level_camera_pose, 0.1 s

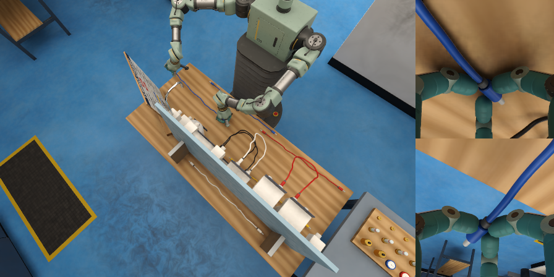R -318 1221 938, -30 93 20, -69 -7 -72, 9, tips 0 -15 132, 9 7 131, -5 9 131. L 55 1298 559, 15 96 -25, 70 7 71, 17, tips 0 16 133, 13 -8 132, -14 -9 134. Base. Camera 1301, -5 94 33, 100 5 0
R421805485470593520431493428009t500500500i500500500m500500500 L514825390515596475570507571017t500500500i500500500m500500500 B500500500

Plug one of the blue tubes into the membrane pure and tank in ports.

R421805485470593520431493428000t500511494i491493493m506491493 L514825390516595475570507571010t500496497i496503497m506505495
